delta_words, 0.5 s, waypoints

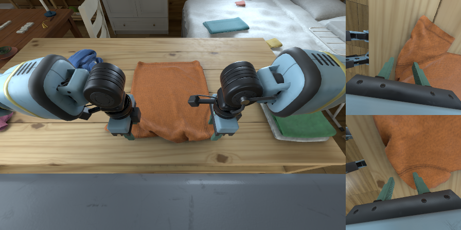R 137 402 193, 0 100 -1, 0 1 100, 50. L -139 406 195, -1 100 0, 0 0 100, 50. Base. Head 0 58. Camera 1268, 0 85 53, 100 0 0

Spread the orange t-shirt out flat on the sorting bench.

R left 4 down 26 near 6 tipaway 0 L down 27 near 2 tipaway 0 B500500500 E500499
